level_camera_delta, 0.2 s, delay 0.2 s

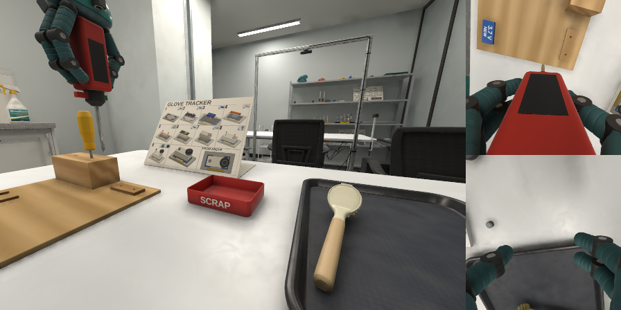R 419 5 26, 7 99 14, -57 16 -81, 65, tips 0 -41 146, 12 41 147, -12 41 147. L -246 -75 322, 1 100 0, 25 0 97, 35, tips 0 25 145, 12 -27 146, -12 -27 147. Base. Head 34 12. Camera 932, 0 20 98, 100 0 0

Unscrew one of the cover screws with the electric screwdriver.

R501501500500500500501t500500500i500500500m500499501 L501499500500500500485t500471487i500525491m500526491 B509470466 E499500
